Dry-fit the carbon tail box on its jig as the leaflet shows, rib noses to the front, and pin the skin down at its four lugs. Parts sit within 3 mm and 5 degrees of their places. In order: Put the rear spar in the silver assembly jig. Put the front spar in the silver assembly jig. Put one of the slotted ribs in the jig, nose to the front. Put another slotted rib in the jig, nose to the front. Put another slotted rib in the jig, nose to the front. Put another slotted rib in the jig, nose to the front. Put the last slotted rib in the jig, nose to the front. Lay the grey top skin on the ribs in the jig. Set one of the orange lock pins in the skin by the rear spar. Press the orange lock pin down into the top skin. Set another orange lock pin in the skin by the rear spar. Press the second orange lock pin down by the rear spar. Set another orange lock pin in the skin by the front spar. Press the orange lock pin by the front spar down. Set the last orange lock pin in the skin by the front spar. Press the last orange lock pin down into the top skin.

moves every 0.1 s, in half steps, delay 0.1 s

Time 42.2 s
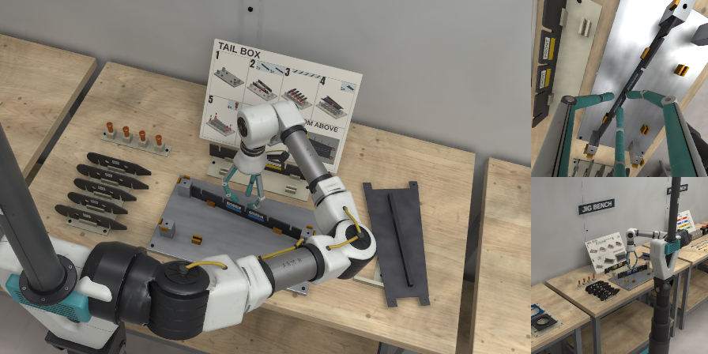C554 R508834484495600495460494409030t500480700i520512700m482511700e555770410

R542482631506484494500
R544492636507484492500
R543504633508484493500
R540514622508484493500
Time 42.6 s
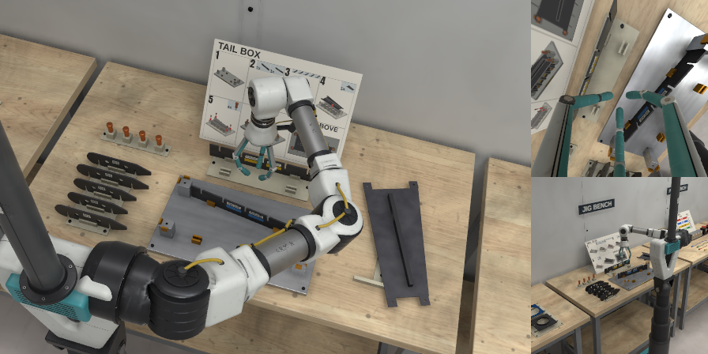C554 R516833505498600497468497405029t500479700i518510700m482511700e547767423

R531528594
R521534563
R512530532
hold
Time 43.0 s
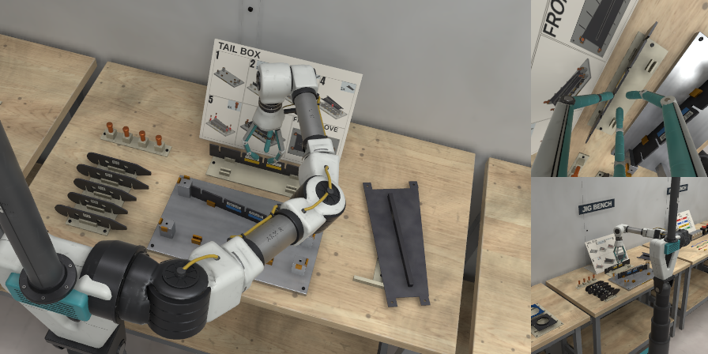C554 R521838518499600499472499404029t500479700i518510700m482511700e541766431

hold
hold
hold
hold
R497512498
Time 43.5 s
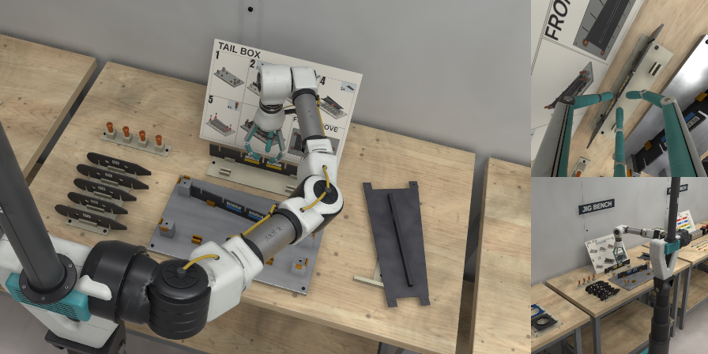C554 R521839519500600500472500404029t500479700i518510700m482511700e540766431

R497526498
R497538501
R498538503
R498526503
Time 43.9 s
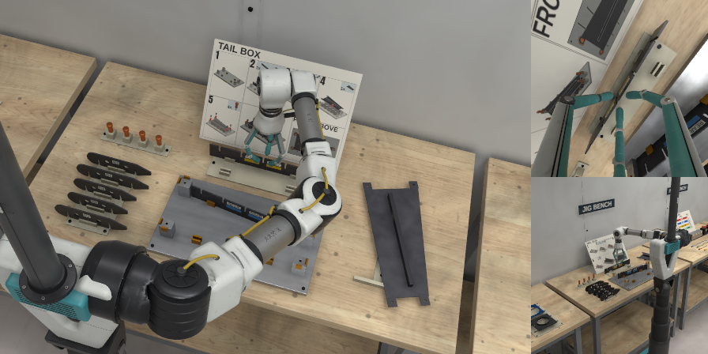C554 R521844519500600500472500404029t500479700i518510700m482511700e539768431

hold
R498504499
hold
hold
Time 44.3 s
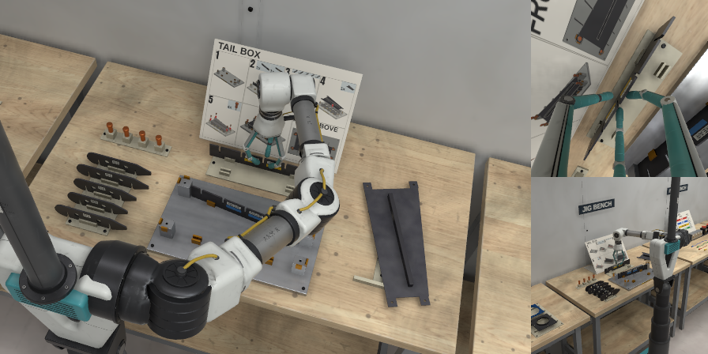C554 R521846519500600500472500404029t500479700i518510700m482511700e539769431

hold
Rt500513501i493496500m507496500
Rt500514500
Rt500513499
hold
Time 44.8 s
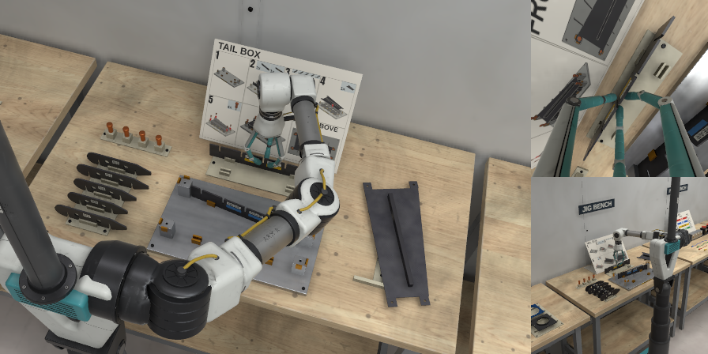C554 R521846519500600500472500404012t500492700i512507700m488507700e539769431

Rt500507498i498499499
Rt500509496i498498498m501497499
Rt500510495i497496497m501496498
Rt500510495i497494498m502494498
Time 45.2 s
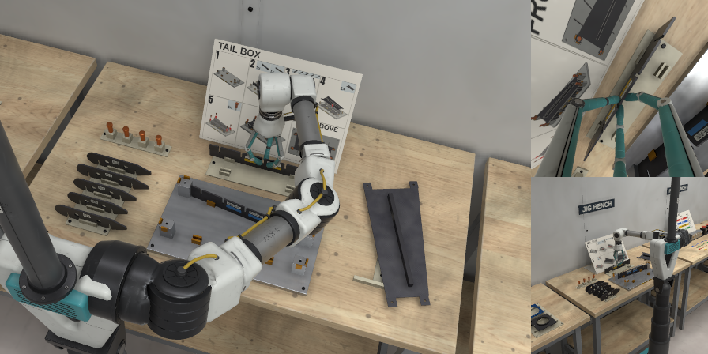C554 R521846519500600500472500404010t500496698i512509699m488509700e539769431

Rt500510496i497492498m502492498
Ri497491499m502490498
hold
hold
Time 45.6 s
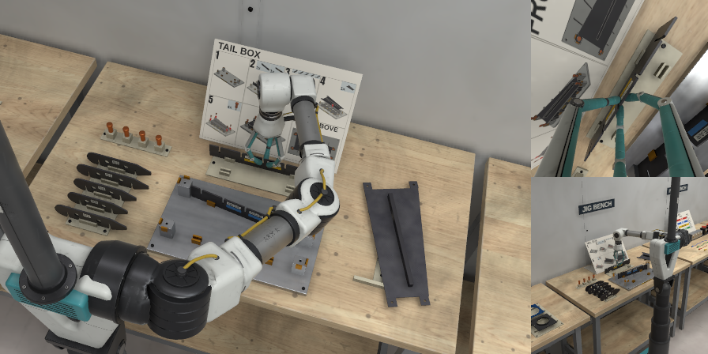C554 R521846519500600500472500404009t500496698i511508699m488508699e539769431

hold
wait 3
R498494499
hold
hold
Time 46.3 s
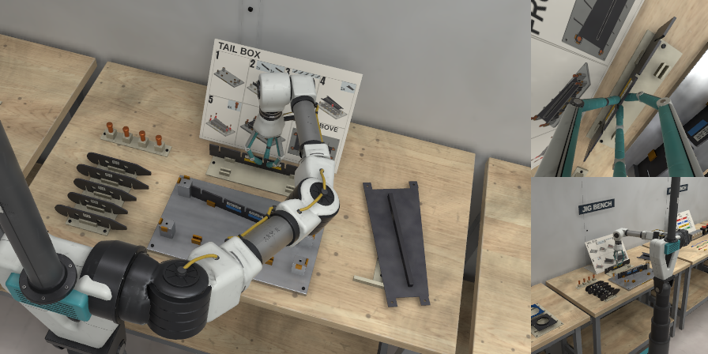C554 R521846519500600500472500404009t500495698i511507700m488507699e539769431

R497496498
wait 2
R497486498
R497470498
R498446499
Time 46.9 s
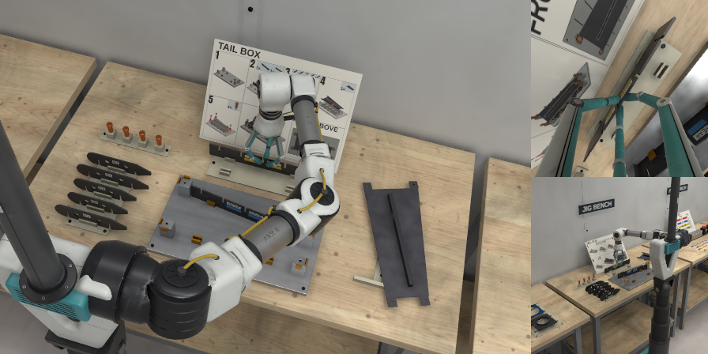C554 R521844519500600500472500404009t500495698i511507700m488507699e539768431

R498426496
R493404484
R488396465
R480410431
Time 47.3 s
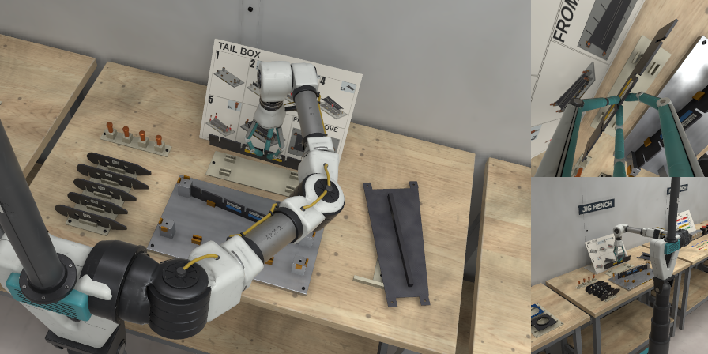C554 R520829517500600501472501404009t500495698i511508700m488507699e542763430

R471438398497500501500
R464466375496498500500
R461484364
R458494360495500501500
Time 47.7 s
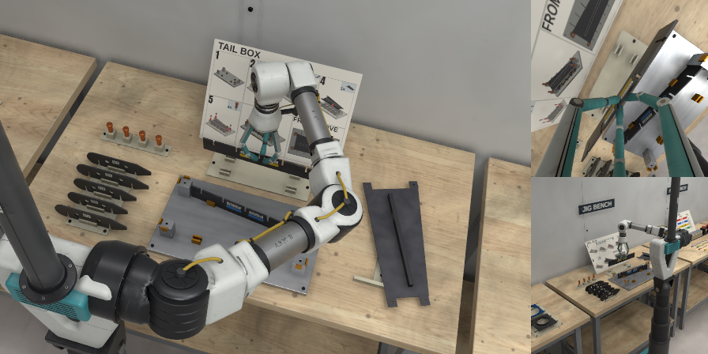C554 R515824498500600500473500404009t500495698i511508700m488507699e551763420

R459496359495500501500
R459498359
R459498359495500501500
R457498358494500503500
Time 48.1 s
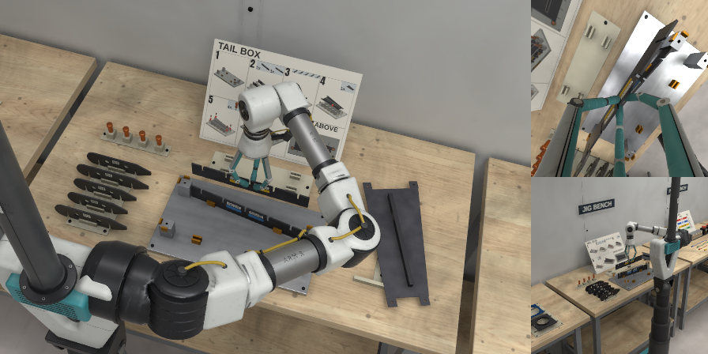C554 R510824479500600499473499404009t500495698i511508700m488507699e559765407

R458500360
R460504366495500501500
R463510380493500500500
R472520408
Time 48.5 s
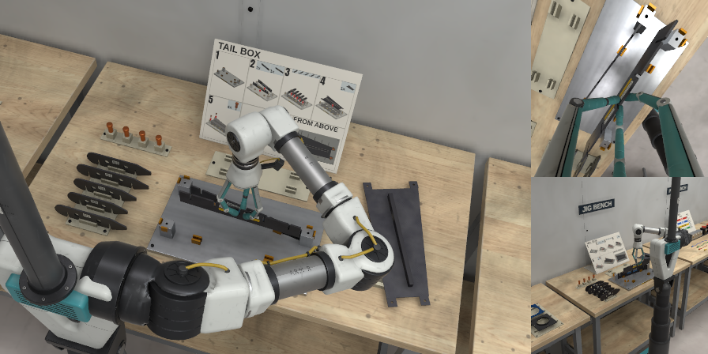C554 R504825458499600497473497404009t500495698i511508700m488507699e564765396

R479528440
R488524468
R493514484
hold
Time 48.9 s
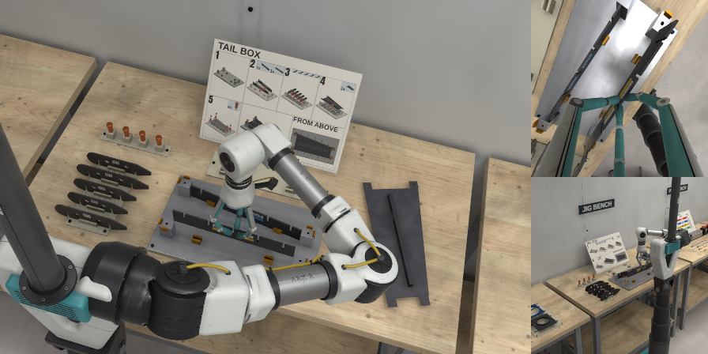C554 R502829450499600495473495404009t500495698i511508700m488507699e565766392

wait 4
R497498498
R497500498
hold
hold
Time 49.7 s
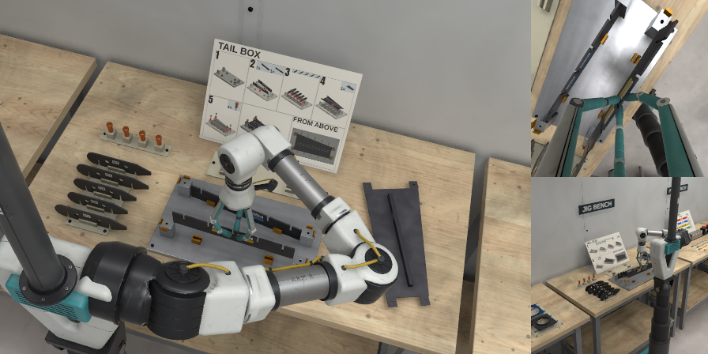C554 R501829450499600494473494404009t500495698i511508700m488507699e565767392

hold
R497498501497496501500
R499500502495494501500
R499502502495494501500
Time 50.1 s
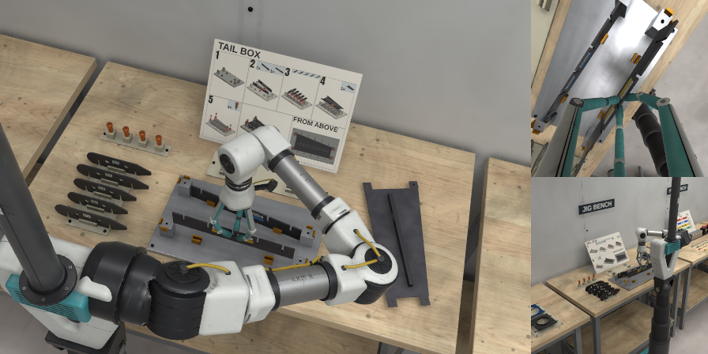C554 R501829450499600493474493404009t500495698i511508700m488507699e564767393

R497506501
R498508499
R497512498
R497514498
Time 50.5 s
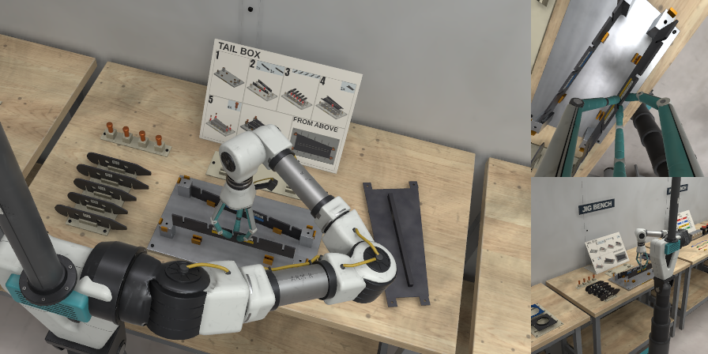C554 R502831450498600492476491403009t500495698i511508700m488507699e564767393

R497518498
R498522499
R498526499
R498528499
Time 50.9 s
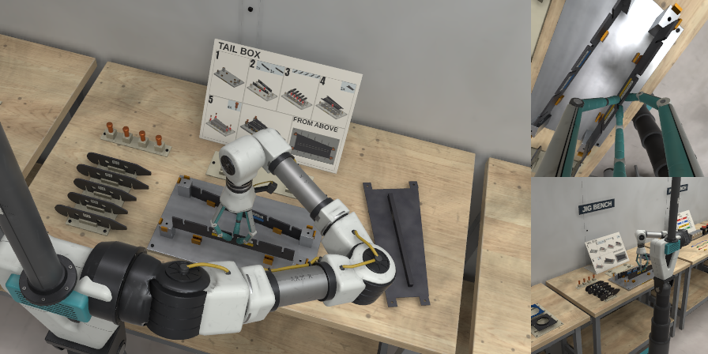C554 R502835450498600492476491403009t500495698i512508700m488507699e564769392

R497530498
R496530500
R496530500
R496528500
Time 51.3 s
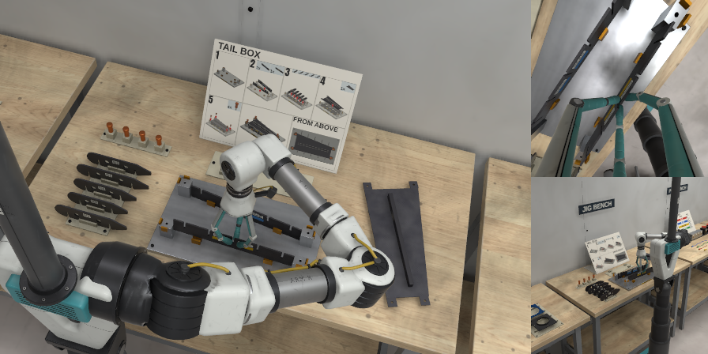C554 R502840450498600491476491403009t500495698i512508700m488507699e563771392

R497524498
R497518498
R497514498
hold
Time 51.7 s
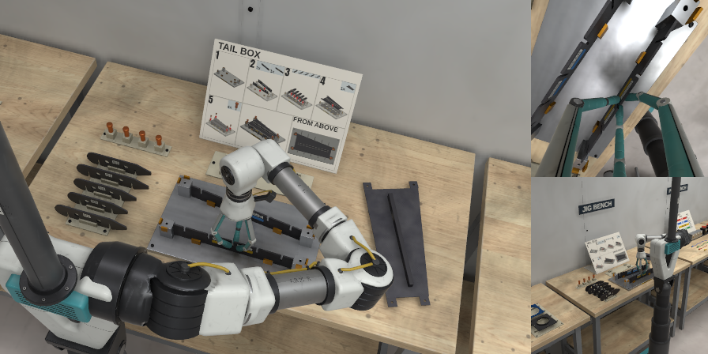C554 R502844450498600492476491403009t500495698i511508700m488507699e563772391

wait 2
R498502499t500501500i500499500m501500500
Rt500501500i500500501m500500501
R497500498t500499500i501500500m499500500
R496496495t500499500i502500500m498500500
R496480495t500498499i503500499m497500499
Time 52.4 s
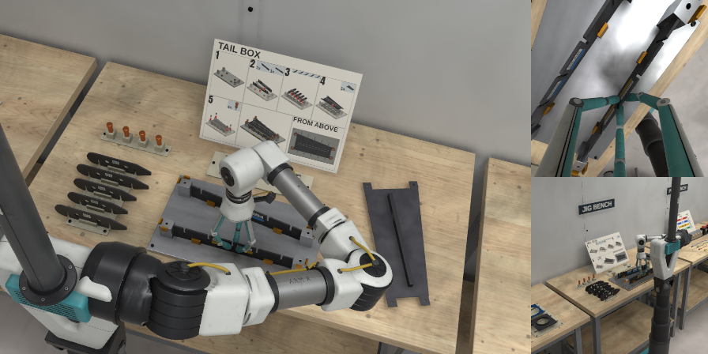C554 R501844450498600492476491403012t500493699i512509700m488508700e563772391

R494460499t500497500i503501500m497501500
R475440511t500487500i507503500m493504500
R450432527t500488501i505502500m495503500
R418444545501500498500i502500500m497501500
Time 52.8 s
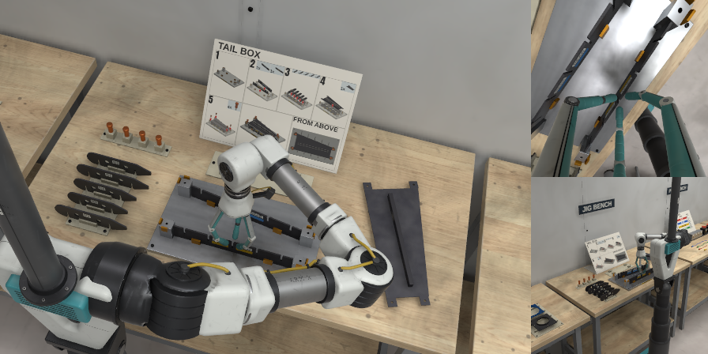C554 R499837451498600492476492403029t500482699i518511700m481511699e562771395

R394462559503500499500m501499500
R378480568m502499500e429518619
R369490572503502499500e425500623
R368494574505502499500e418492619
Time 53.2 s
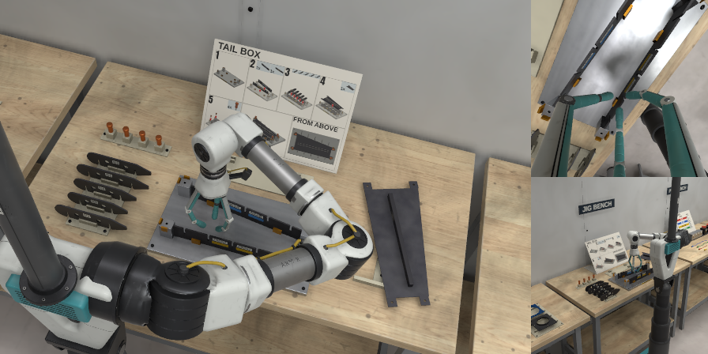C554 R479832463499600493475493403028t500480699i518510700m482510699e552773414

R368496574
R368496574505502499500
R369498572
R368498574505502499500
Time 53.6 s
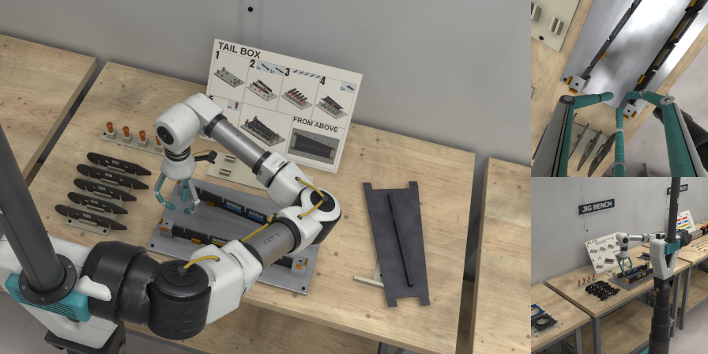C554 R461832474499600495474495404028t500480699i518510700m482510699e536773432

R369498572
R368498574507502500500
R368496574
R368498574
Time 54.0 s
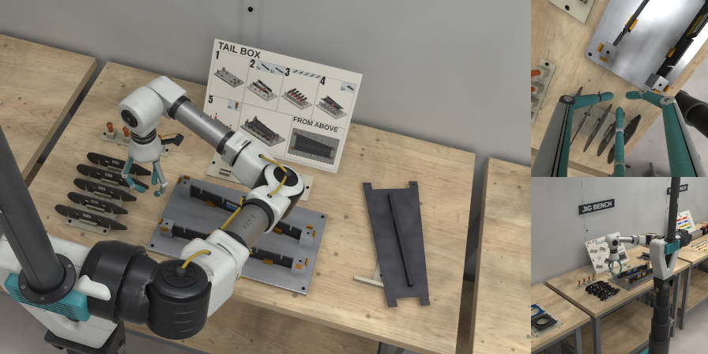C554 R441832486500600497473497404028t500480699i518510700m482510699e517772445

R370500573507500500500
R375506569
R385516563507502500500
R412528549504502500500
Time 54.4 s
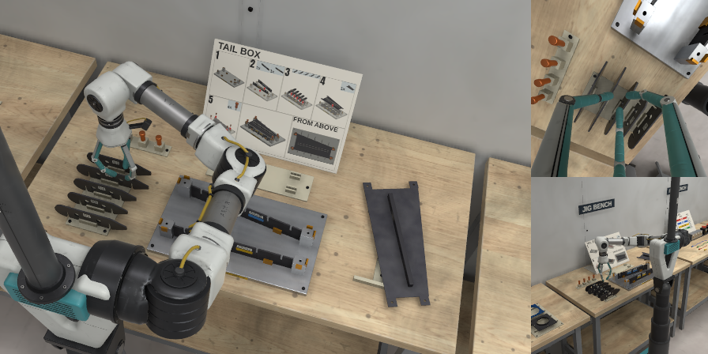C554 R421833498501600499473499404028t500480699i518510700m482510699e496770454

R441534531
R468528516
R485516505
hold
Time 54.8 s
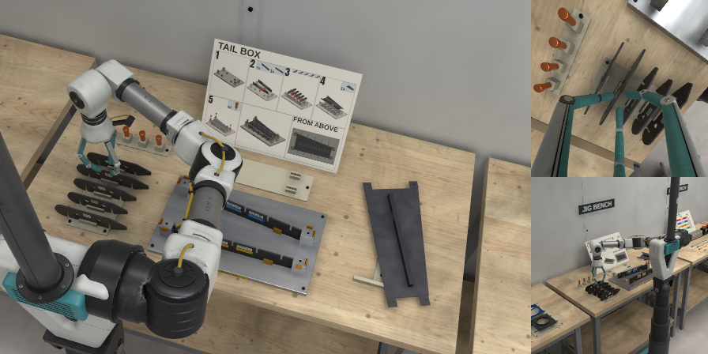C554 R414838503501600499473500404028t500480699i518510700m482510699e488771455

hold
hold
hold
R498514496
R498528496
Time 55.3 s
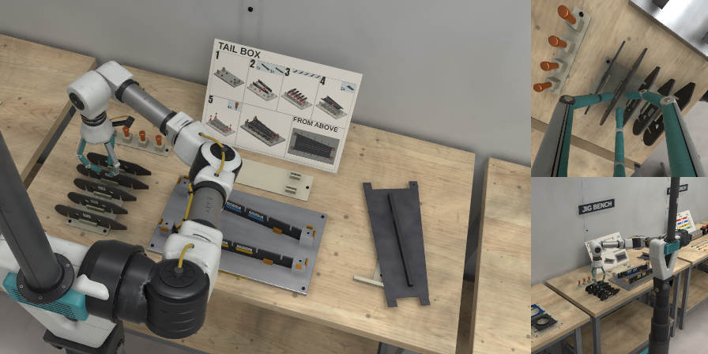C554 R414839503500600500473500404028t500480699i518510700m482510699e488771455

R498538499502500501500
R501540503
R500528504
R499516502
